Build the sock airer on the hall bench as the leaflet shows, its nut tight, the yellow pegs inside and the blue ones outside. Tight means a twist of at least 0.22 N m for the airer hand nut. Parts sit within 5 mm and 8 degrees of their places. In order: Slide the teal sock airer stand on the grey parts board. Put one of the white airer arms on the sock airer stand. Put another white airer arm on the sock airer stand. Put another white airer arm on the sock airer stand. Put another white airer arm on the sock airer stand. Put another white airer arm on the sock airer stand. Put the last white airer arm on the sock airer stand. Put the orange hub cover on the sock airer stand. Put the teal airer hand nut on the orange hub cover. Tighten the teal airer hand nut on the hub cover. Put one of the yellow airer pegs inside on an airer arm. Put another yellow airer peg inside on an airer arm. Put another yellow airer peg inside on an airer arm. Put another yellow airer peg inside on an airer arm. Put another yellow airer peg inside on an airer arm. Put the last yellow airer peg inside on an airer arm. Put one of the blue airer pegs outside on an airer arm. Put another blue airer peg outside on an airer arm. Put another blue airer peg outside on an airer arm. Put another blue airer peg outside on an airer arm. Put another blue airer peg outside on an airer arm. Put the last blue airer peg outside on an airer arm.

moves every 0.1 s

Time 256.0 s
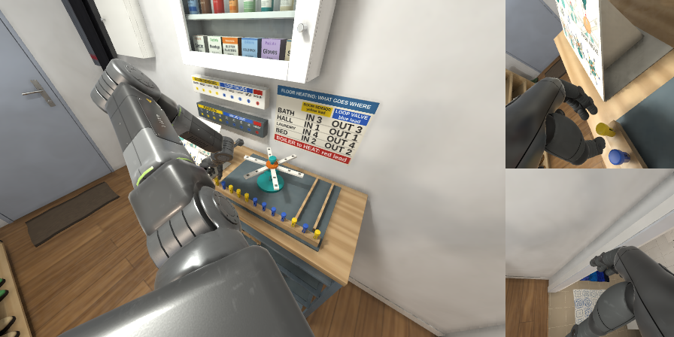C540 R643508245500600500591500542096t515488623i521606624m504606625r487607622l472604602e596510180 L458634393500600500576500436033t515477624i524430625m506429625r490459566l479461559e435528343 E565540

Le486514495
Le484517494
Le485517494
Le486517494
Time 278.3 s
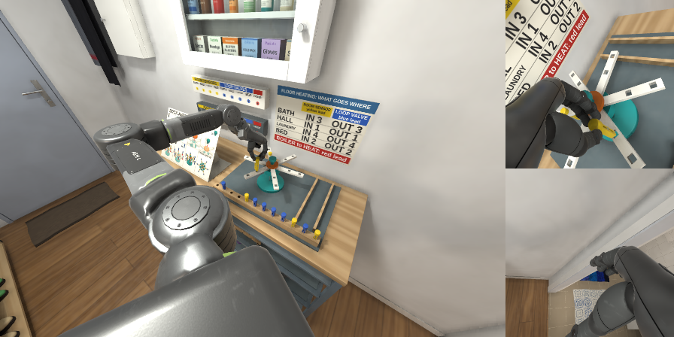C540 R643508245499600500591500542096t515488623i521606624m504606625r487607622l472604602e596510180 L506608392500600500406500466010t516466625i525440626m507441624r490457556l478458551e422558337 E565540

L499500500498492497500
L499501500497490496500
L499503500498492496500
L500504500499495498500
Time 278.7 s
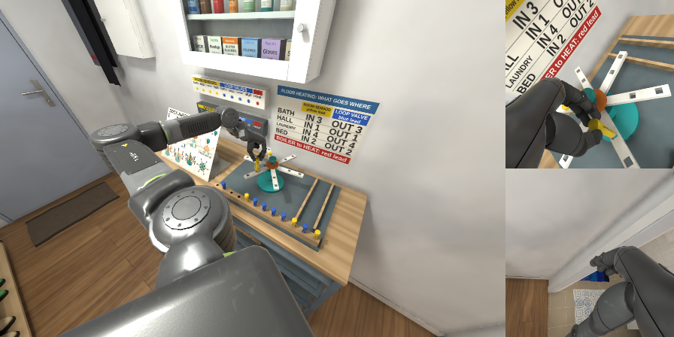C540 R643508245500600500591500542096t515488623i521606624m504606625r487607622l472604602e596510180 L506609393505600497410503456010t516466625i525440626m507441624r490457556l478458551e421558336 E565540

L500505499i497512496m499504499
L500505499
L500503499
L500501499
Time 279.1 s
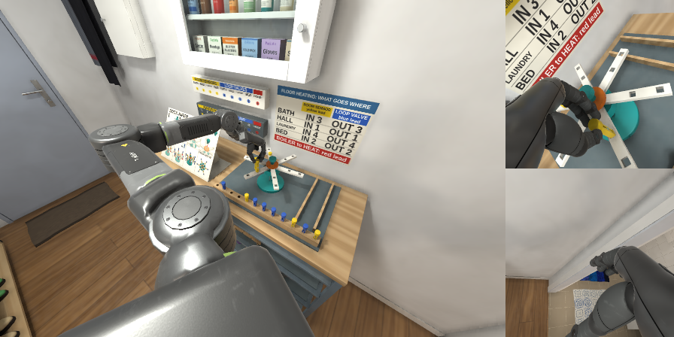C540 R643508245499600500591500542096t515488623i521606624m504606625r487607622l472604602e596510180 L505611393506600496411504454010t516465625i525440626m506442625r490457556l478458551e421558336 E565540

L501500499
hold
hold
hold
L500502499
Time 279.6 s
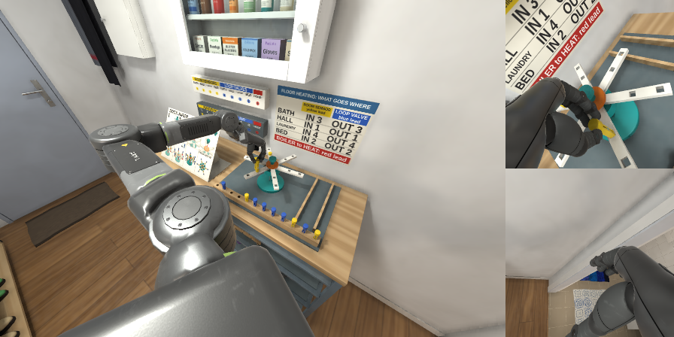C540 R643508245500600500591500542096t515488623i521606624m504606625r487607622l472604602e596510180 L506611393506600497411504454010t516465625i525440626m506442625r490457556l478458551e421558336 E565540

L500506499
L500513499
L500520499t503485495i497513495
L501524499
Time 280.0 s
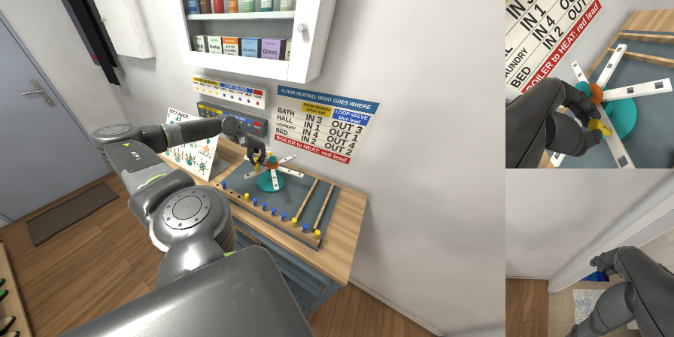C540 R643508245500600500591500542096t515488623i521606624m504606625r487607622l472604602e596510180 L505616393506600496411504454010t516465625i525440626m506442625r490457556l478458551e421558336 E565540

L501524498t502489497i498510497m500502499
L501518499t501496499i499503499m500501500
L500511499t500501500i500499500m500499500
Li500498500m500499500
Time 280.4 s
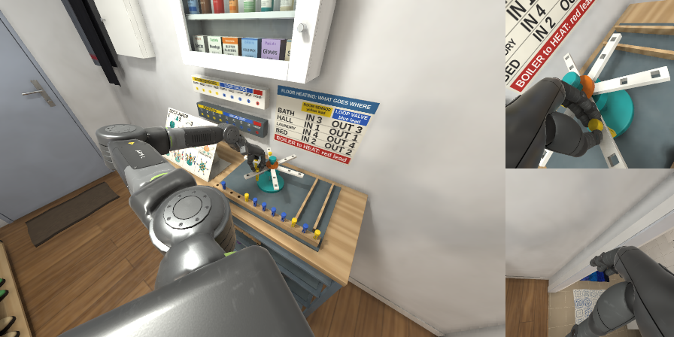C540 R643508245500600500591500542096t515488623i521606624m504606625r487607622l472604602e596510180 L506624393506600496411503455012t515467625i525439626m506441625r490457556l478458551e422558337 E565540

L500499498t500501500i500498500m500498500
L500493498t500502500i500498500m500497500
L499486496500502500500e496502496
L495479486501508501500t500507500i499493500m500492500r500502502l500501501e490504489
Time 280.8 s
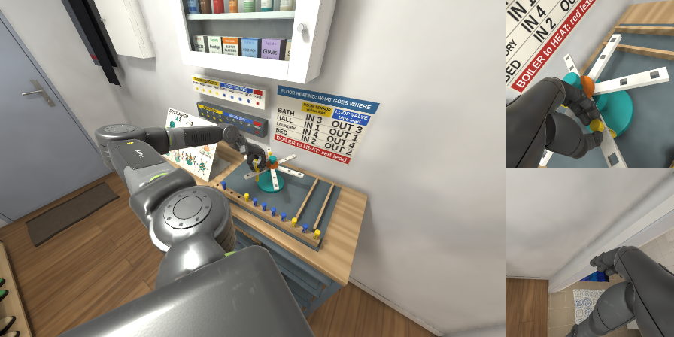C540 R643508245499600500591500542096t515488623i521606624m504606625r487607622l472604602e596510180 L505622393506600497411504455016t515468625i525437626m506438625r490457556l478458551e422558337 E565540

L489480472502515501500t500502500i499499499m500498500r500502506l501502505e485506482
L482498456503524502500t500506500i499495499m500494500r500500505l500502504e481508476
L478522446503529503500t500501499i500500499m501499500r500501504l501502506
L480539450502527503500t500505500i500496500m501495500r500500502
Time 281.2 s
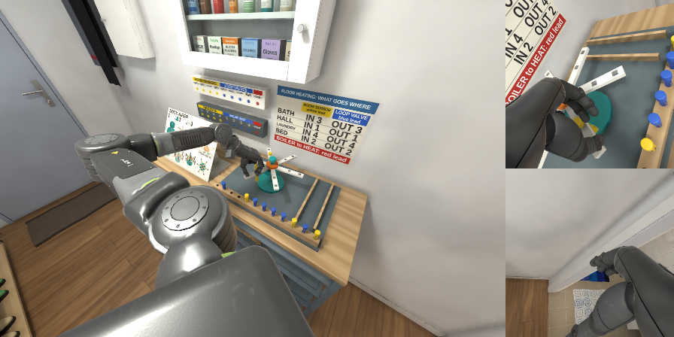C540 R643508245499600500591500542096t515488623i521606624m504606625r487607622l472604602e596510180 L499622379502600499402502481026t515474625i524432625m506433625r490459561l478460555e415561329 E565540

L485541463501521502500t500503500r500500502l501501504
L492530479500512501500r500500502
L497515491500505501500r500500502
Lr500500502
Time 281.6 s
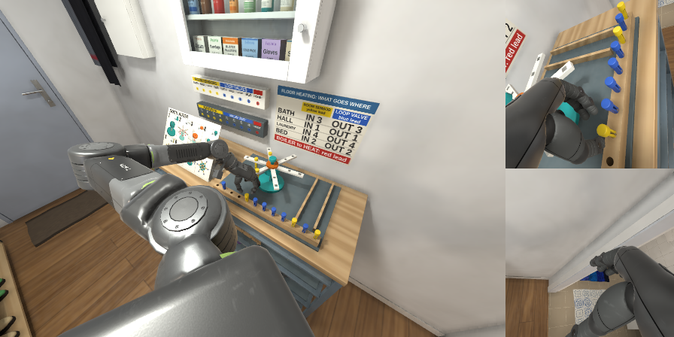C540 R643508245500600500591500542096t515488623i521606624m504606625r487607622l472604602e596510181 L495633369500600500400500500032t515476625i524430625m507429625r490459564l479461559e413563325 E565540

L501500499r500500502
hold
hold
hold
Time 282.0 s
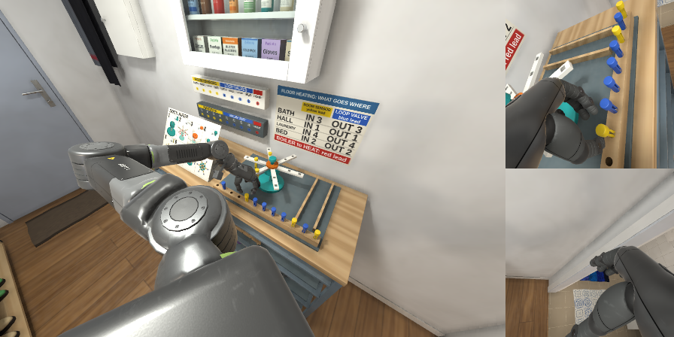C540 R643508245500600500591500542096t515488623i521606624m504606625r487607622l472604602e596510181 L495634369500600500400500500032t515476625i524430625m507429625r490459566l479461559e413563326 E565540

hold
hold
L501499500
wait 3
L501502500
L501505499
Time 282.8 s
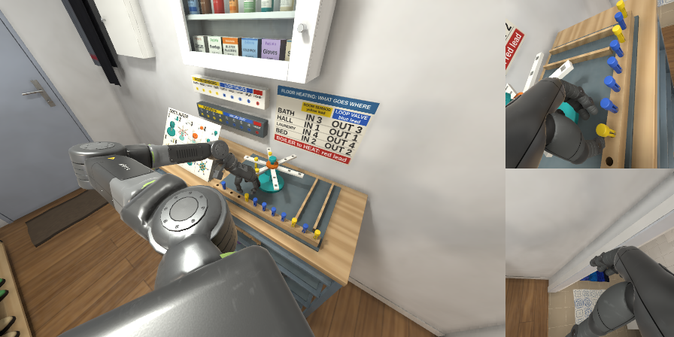C540 R643508245500600500591500542096t515488623i521606624m504606625r487607622l472604602e596510181 L495634369500600500400500500032t515476625i524430625m507429625r490459566l479461559e413563326 E565540

L500509499
L500512499
L500511500
L501508499t500496500i500503500m500503500
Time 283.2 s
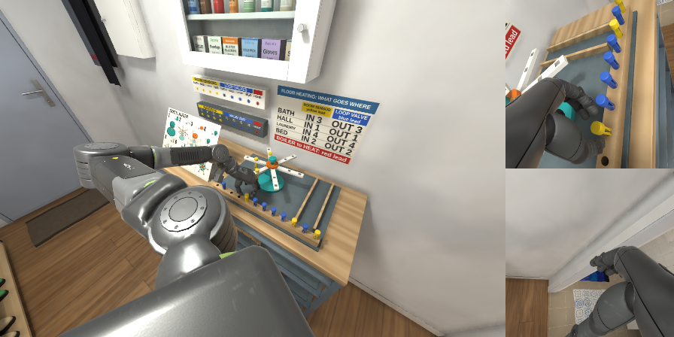C540 R643508245500600500591500542096t515488623i521606624m504606625r487607622l472604602e596510181 L495638369500600500400500500032t515476625i524430625m507429625r490459566l479461559e414564327 E565540

L501504499t500494500i500505500m500505500
Li500505500
Lt500495500i500505500m500505500
Lt500495500i500505500m500505500
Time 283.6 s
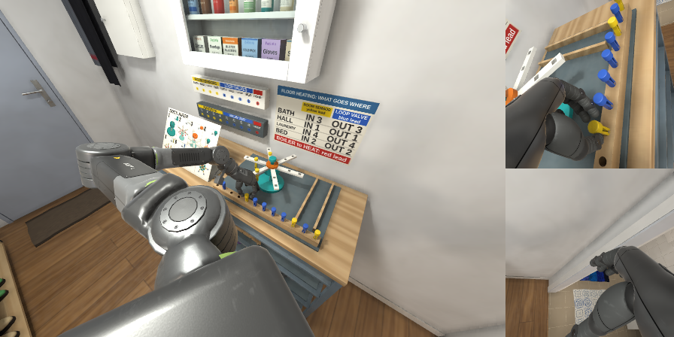C540 R643508245500600500591500542096t515488623i521606624m504606625r487607622l472604602e596510181 L495640369500600500400500500021t515471625i524435625m507434625r490459566l479461559e414564327 E565540

Li500505500m500505500
Lt500495500i500506500m500505500
Lt500499500i500502500m500505500
L500498499i500500499m500505500
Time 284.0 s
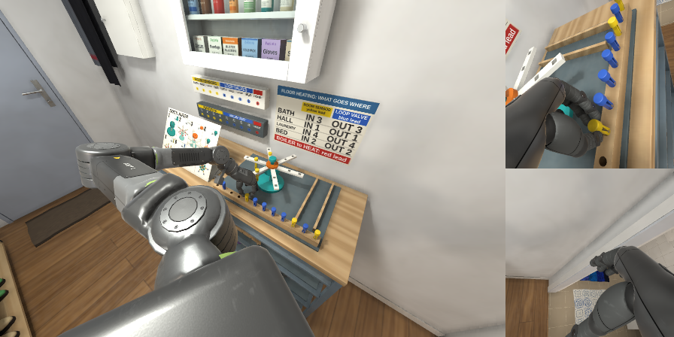C540 R643508245500600500591500542096t515488623i521606624m504606625r487607622l472604602e596510181 L495640369500600500400500500013t515468625i524440626m507440626r490459566l479461559e414564327 E565540

L500494499t500494498i499503499m500501499
L501486499t501488496i499506498m499502498r500500498l500499499
L502469500500501500500t501486496i499507499m499503498r500500497l501500497e496497495
L505452501500504500500t501488497i499507498m499505498e497496496
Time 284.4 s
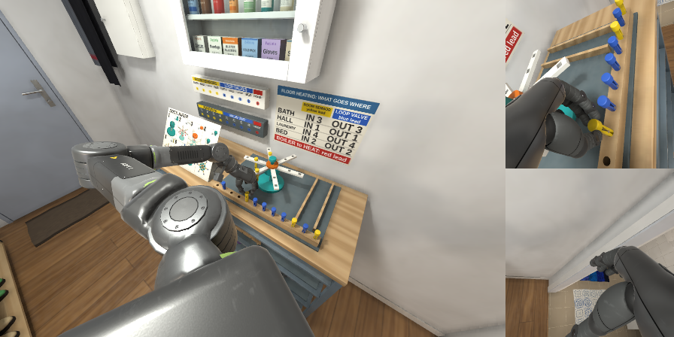C540 R643508245500600500591500542096t515488623i521606624m504606625r487607622l472604602e596510181 L495634369500600500400500501011t515466624i524440626m506440625r490459564l479461558e413563326 E565540

L513440505500511500500r500500497l501500497e506496509
L523437509500520500500t502488496i498508497r500500497l500500497e518495525
L535448515499530500500t502486495i498509497m500505497e536496545
L544461520499538501500t502485495m500506497r500500497l500500498e551494556
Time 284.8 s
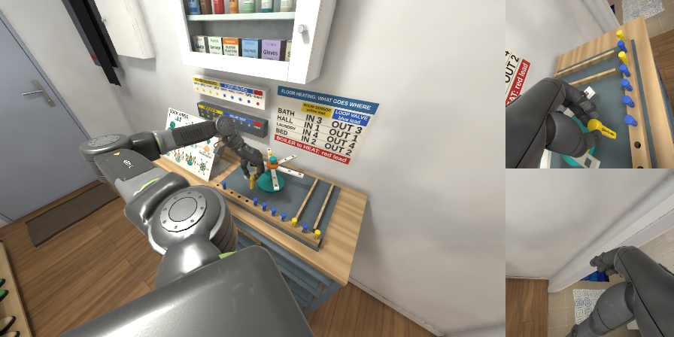C540 R643508245500600500591500542096t515488623i521606624m504606625r487607622l472604602e597510181 L502613373500600500403500524010t515466624i524440626m506441625r490460560l479461554e419562334 E565540

L549479522500542501500l500499498
L549491522500542500500r500499497
L542497518500536500500
L533499513500529500500l500499499
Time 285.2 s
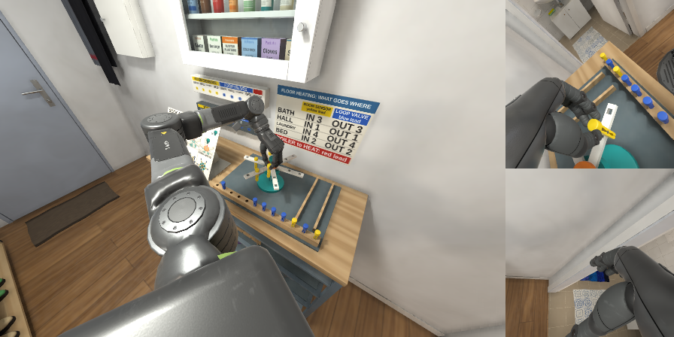C540 R643508245500600500591501542096t515488623i521606624m504606625r487607622l472604602e596510180 L520607380500600499429500570010t515466624i524440626m506441625r491459557l479460552e444557353 E565540

L520500507501518500500r499499499l500499499
L509500503501509500500
L501500500501503500500
Li498510497m500505498r500499499l500499499
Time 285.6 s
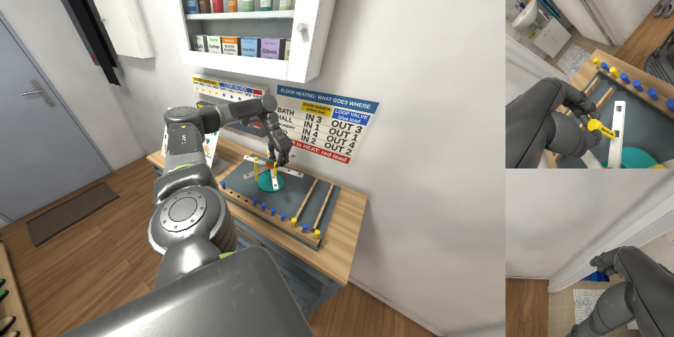C540 R643508245499600500591501542096t515488623i521606624m504606625r487607622l472604602e595510180 L525608383500600500442500581010t515466624i524440626m506441625r490458557l478459552e454556358 E565540

hold
hold
hold
hold
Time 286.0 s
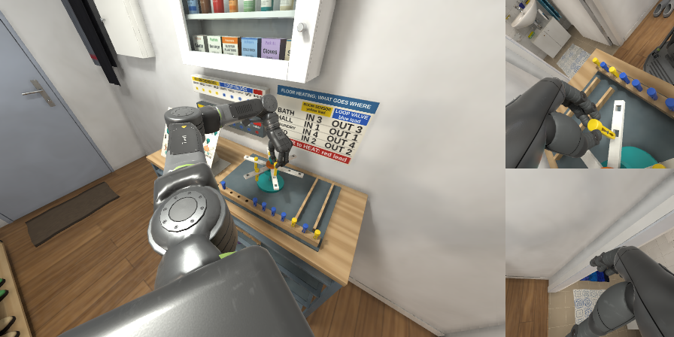C540 R643508245499600500591501542096t515488623i521606624m504606625r487607622l472604602e596510180 L525608383500600500442500581010t515466624i524440626m506441625r490457556l478458551e454556358 E565540

hold
L499498498
hold
L499498498
L499498498
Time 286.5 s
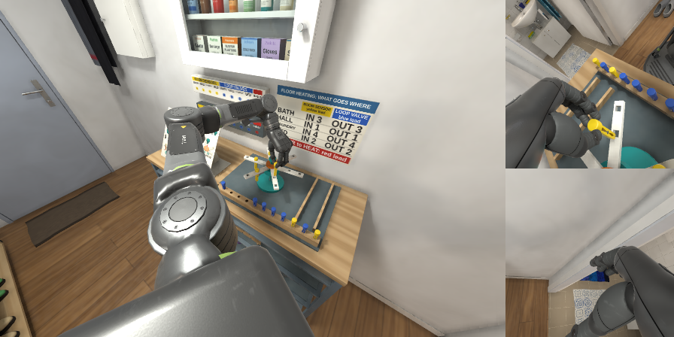C540 R643508245499600500591501542096t515488623i521606624m504606625r487607622l472604602e596510180 L525608383500600500442500581010t515466624i524440626m506441625r490457556l478458551e454556358 E565540

hold
hold
L500498499496499500500
L499497500493498501500
L499498501492498501500
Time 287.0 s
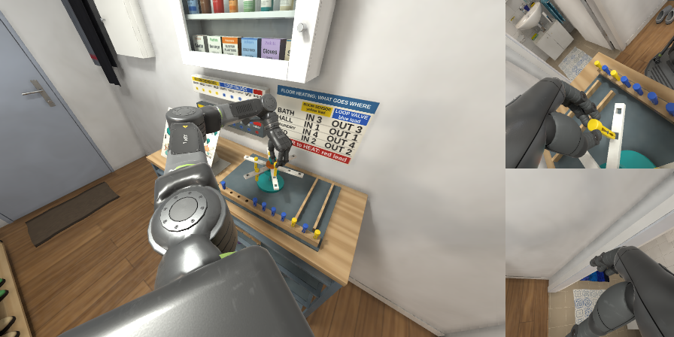C540 R643508245499600500591501542096t515488623i521606624m504606625r487607622l472604602e596510180 L525607383499600494440504580010t515466624i524440626m506441625r490457556l478458551e455556358 E565540

L499499501494498501500
L500499500
hold
Lt502486496i498511496
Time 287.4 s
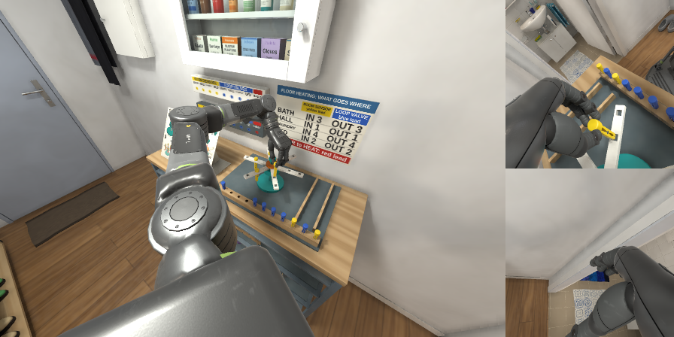C540 R643508245499600500591501542096t515488623i521606624m504606625r487607622l472604602e596510180 L525607383499600490439507579010t515466624i524440626m506441625r490457556l478458551e457556359 E565540

L499498498500500500500
hold
L499500499
L500502499
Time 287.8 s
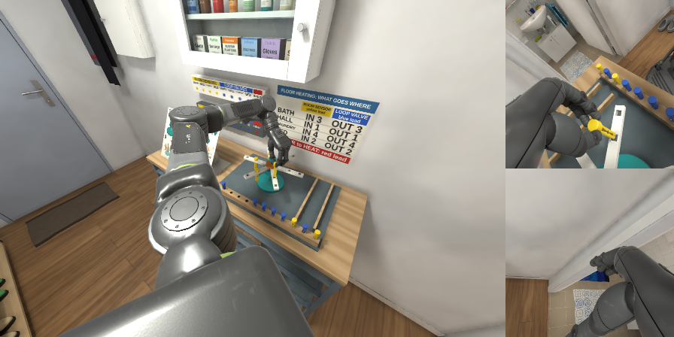C540 R643508245499600500591501542096t515488623i521606624m504606625r487607622l472604602e596510180 L525608383499600490439507579010t514466624i525441626m506441625r490457556l478458551e457556359 E565540

L500503499
L500504498
L499505498
L499505498
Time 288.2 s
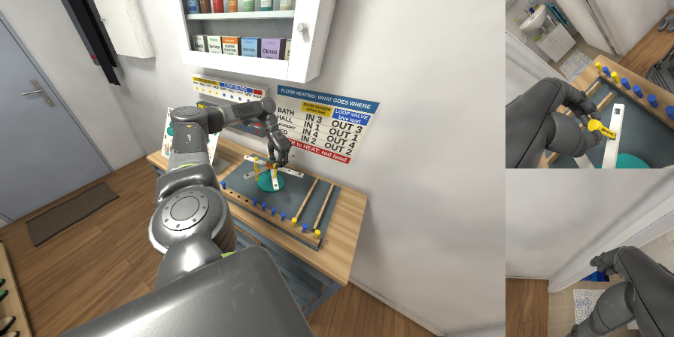C540 R643508245499600500591501542096t515488623i521606624m504606625r487607622l472604602e596510180 L525610383499600490439507579010t514466624i525441626m506441625r490457556l478458551e457556359 E565540

L499504499
L500502499
hold
L500499498
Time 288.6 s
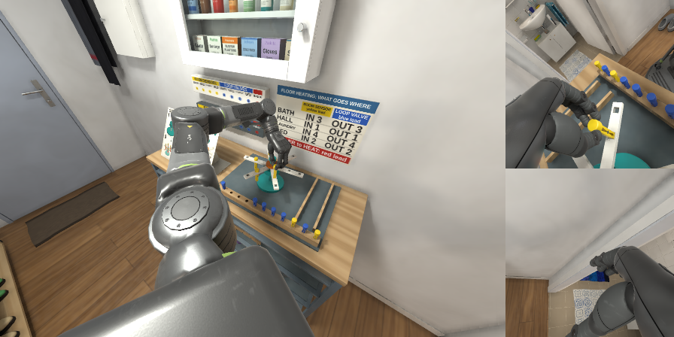C540 R643508245499600500591501542096t515488623i521606624m504606625r487607622l472604602e596510180 L525611383499600490439507579010t514466624i525441626m506441625r490457556l478458551e457556359 E565540

L499499498t503486496i497511496m500504499
hold
hold
L499501499
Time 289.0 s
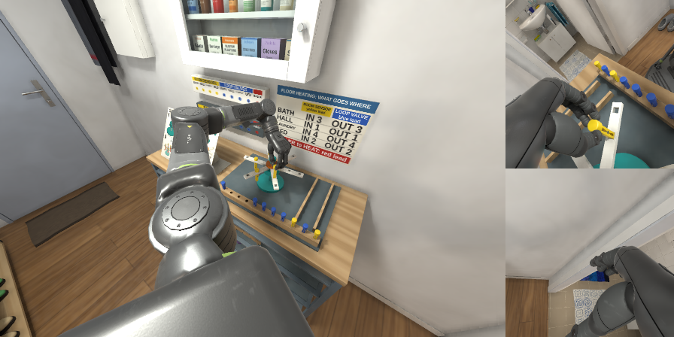C540 R643508245499600500591501542096t515488623i521606624m504606625r487607622l472604602e596510180 L525611383499600490439507579010t515466625i524441626m506441625r490457556l478458551e457556359 E565540

L500505499
L500513498
L500520498
L499524498
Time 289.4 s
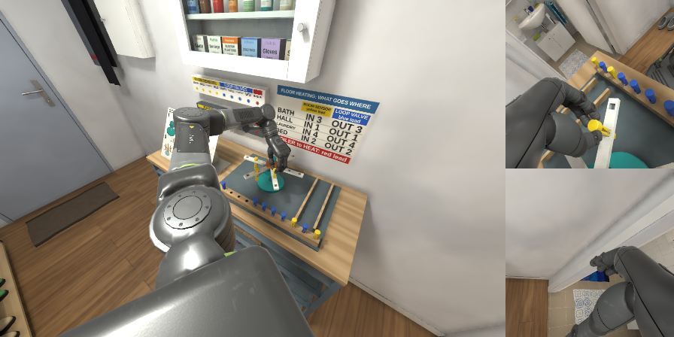C540 R643508245499600500591501542096t515488623i521606624m504606625r487607622l472604602e596510180 L525617383499599490439507579010t515466625i524441626m506441625r490457556l478458551e458557359 E565540

L499524499t502489497i498508497m500503499
L500518499t501496499i499503499m500501500
L500510499t500501500i500499500m500499500
L499504498t500501500i500499500m500499500
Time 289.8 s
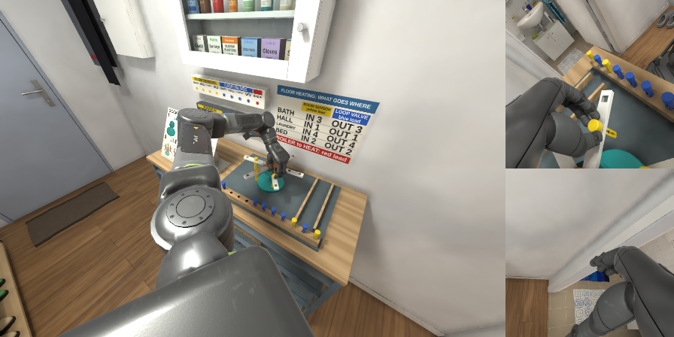C540 R643508245499600500591501542096t515488623i521606624m504606625r487607622l472604602e596510180 L525624383499599490439507579013t515468625i524439626m506440626r490457556l478458551e459558359 E565540

L499499498t500502500i500498500m500498500
L500493496t500502500i500498500m500497500
L502486493501498500500
L507482479502494500500t500506500i500494500m500493500r500502502l500501501
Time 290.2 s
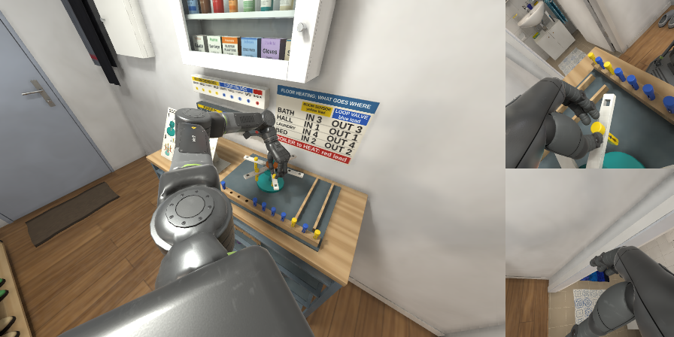C540 R643508245499600500591501542096t515488623i521606624m504606625r487607622l472604602e596510180 L525621382499600491438506578018t514470625i524437626m506437625r490457556l478458551e458557359 E565540

L512483462502489501500t500501500i500499500m500498500r500502506l501502505
L518488443503484501500t501505500i500495500m500495500r500500505l500502504
L522496432504480501500t501501500i500499500m500499500r500501504l501502504
L524512427505478500500t500504500i500496500m500496500r500500502l500501504
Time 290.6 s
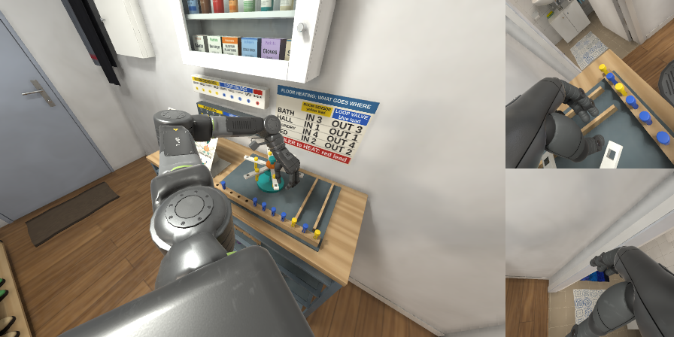C540 R643508245499600500591501542096t515488623i521606624m504606625r487607622l472604602e596510180 L532618361498600496423502563026t515474625i524433626m506433625r490459562l478461556e447557355 E565540

L524527428504478500500t500500499i500499500m500499500r500500502
L521536438503482499500t500503500i500497500m500497500r500500502
L516537452502486499500r500500502l501500502
L510527471501492499500t500502500r500500502
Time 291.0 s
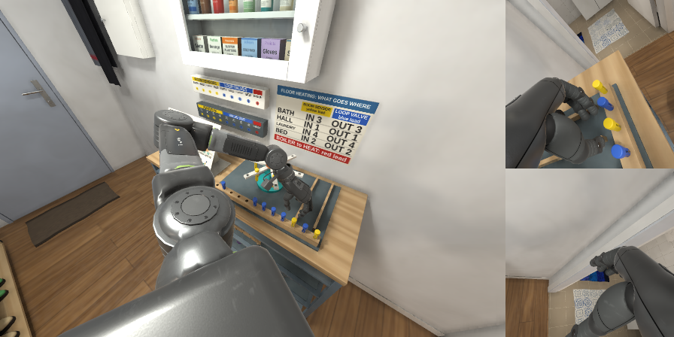C540 R643508246499600500591501542096t515488623i521606624m504606625r487607622l472604602e596510181 L539631340499600500410499544031t515476625i524430626m506430626r490459564l479461559e446557355 E565540

L504514486501496499500r500500502
L501503496
hold
hold
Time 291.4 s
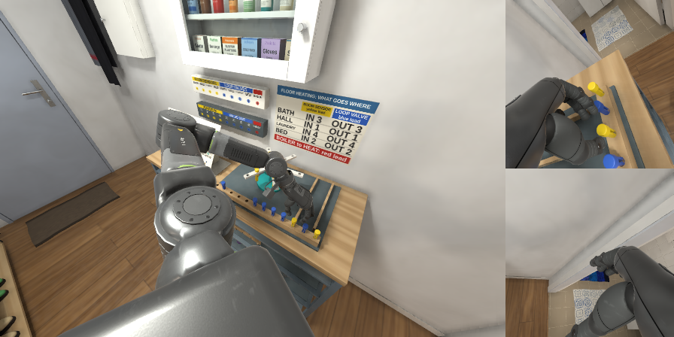C540 R643508246499600500591501542096t515488623i521606624m504606625r487607622l472604602e596510181 L540633338500600500410500543032t515477624i524430626m506430626r490459566l479461560e447557355 E565540

hold
hold
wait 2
L500500499
hold
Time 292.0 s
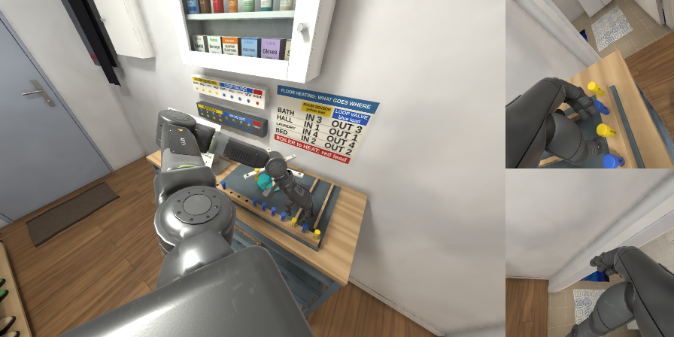C540 R643508245499600500591501542096t515488623i521606624m504606625r487607622l472604602e596510181 L540634338500600500410500543032t515477624i524430626m506430626r490459566l479461560e447557355 E565540

hold
L500499499
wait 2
L500502499
L499505499
L499509499
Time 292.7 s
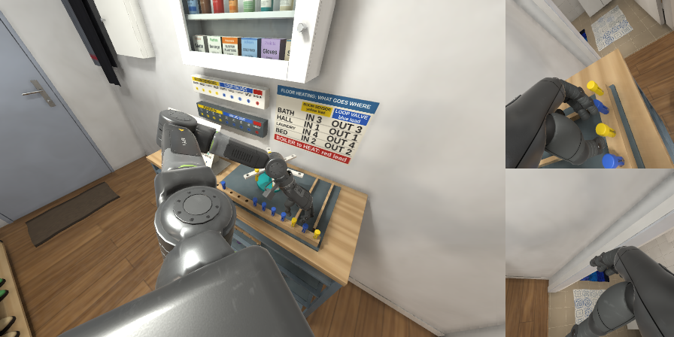C540 R643508245499600500591501542096t515488623i521606624m504606625r487607622l472604602e596510181 L540635338500600500410500543032t515477624i524430626m506430626r490459566l479461560e448557356 E565540

L499512498
L500511498
L500508499t500497500i500505500m500503500
L500503499t500495500i500507500m500505500
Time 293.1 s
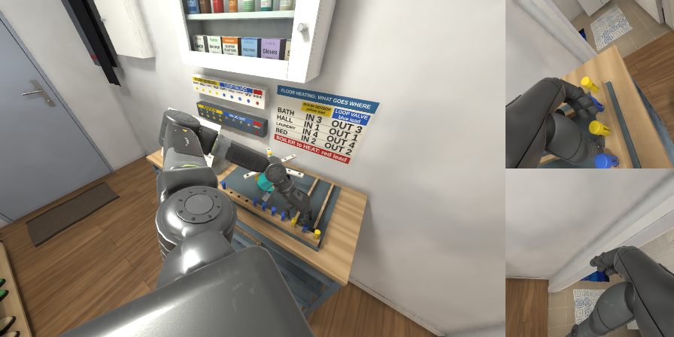C540 R643508245499600500591501542096t515488623i521606624m504606625r487607622l472604602e596510181 L540639338500600500410500543031t515476624i524430626m506430626r490459566l479461560e450558356 E565540

L499501499t500495500i500507499m500505500
Lt500495500i500508499m500506500
Lt500496500i500507500m500506500
Lt500496500i500505500m500506500
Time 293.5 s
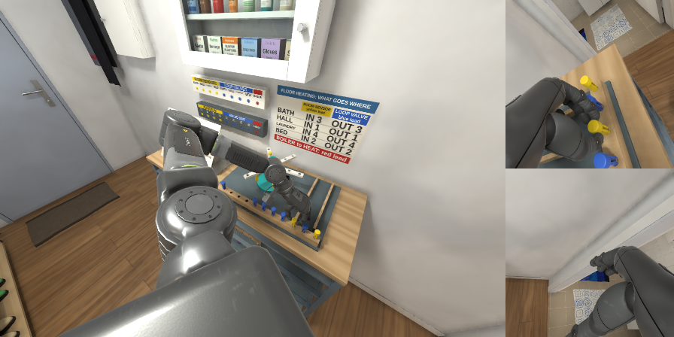C540 R643508245499600500591501542096t515488623i521606624m504606625r487607622l472604602e596510181 L540640338500600500410500543017t515470624i524440625m506437626r490459566l479461560e450558356 E565540

Lt500496500i500505500m500506500
Lt500501500i500500499m500506500
L500498499m500506500
L500494499t500495499i499503499m500501499
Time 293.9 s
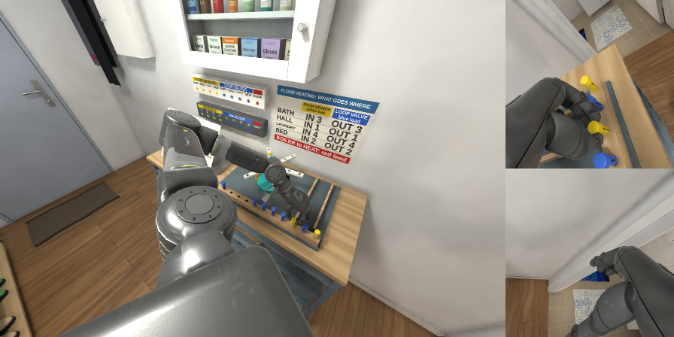C540 R643508245499600500591501542096t515488623i521606624m504606625r487607622l472604602e596510181 L540640338500600500410500543014t515471625i524442625m506443626r490459566l479461560e450558356 E565540

L500486499t501487497i499506499m500502498r500500499l500499498
L500469501r500500497l501500497
L501452505t501488497i499506498m500504498
L501439520500499500500i499507498r500500497l501500497
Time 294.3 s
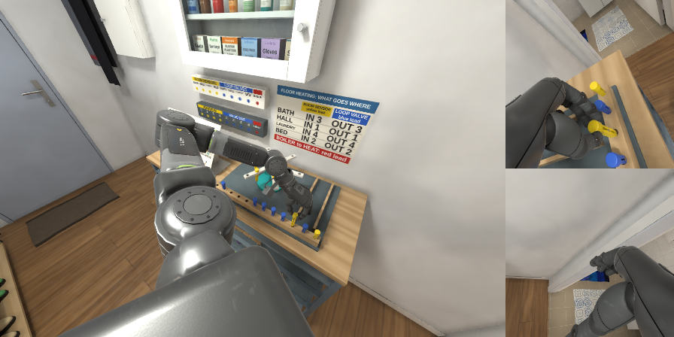C540 R643508245499600500591501542096t515488623i521606624m504606625r487607622l472604602e596510181 L540630339500600500410500543011t515468625i524442626m506442626r490459563l479461557e446557355 E565540

L502437537500498500500t501488496m500506497r500500497
L502448556500496500500t502487496i498508497l500500498
L504462568500496500500t502485496i498509497m499507497r500500497l500500498
L504480575499496501500l500500498
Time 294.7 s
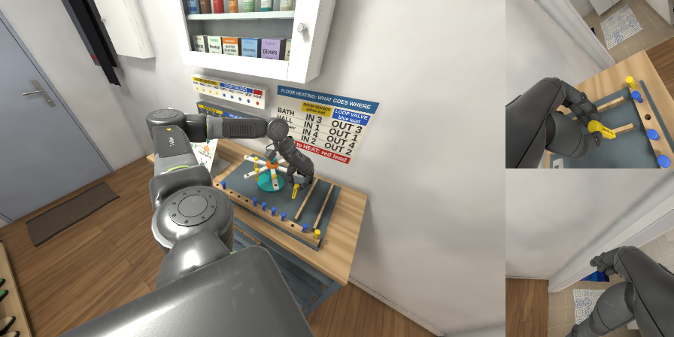C540 R643508246500600500591500542096t515488623i521606624m504606625r487607622l472604602e596510181 L541610358500600500408500539010t515468624i524443626m506443625r490460560l479461555e445556354 E565540

L505491576500496500500t502485495r500499497l500499498
L504498572500495500500m500506497l500499498
L503499564501496500500
L502499547501497501500r499499498l500499499
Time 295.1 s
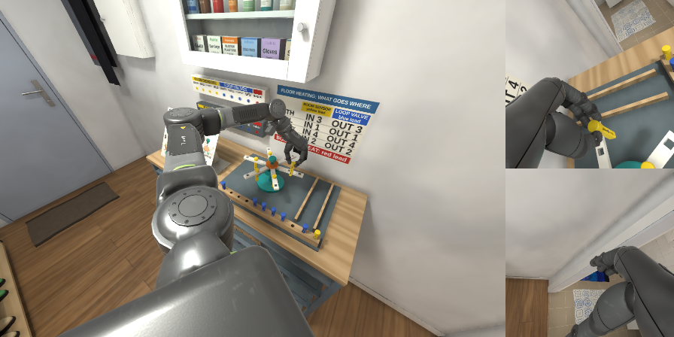C540 R643508245499600500591500542096t515488623i521606624m504606625r487607622l472604602e596510180 L543608386500600499406501534010t515468624i525443626m506443625r490459558l479460552e455556358 E565540

L501499528
L500499512
Lt502490497i498507497m500504498r500499499l500499499
hold
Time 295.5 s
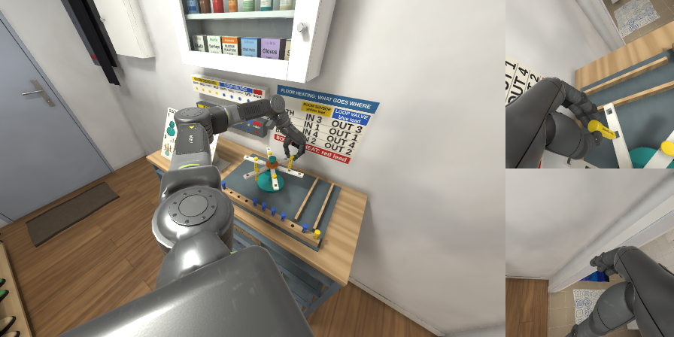C540 R643508245499600500591501542096t515488623i521606624m504606625r487607622l472604602e596510180 L543608394500600499405500533010t515468624i525443626m506443625r490458556l478459551e459557359 E565540

hold
Lm500503499
hold
hold
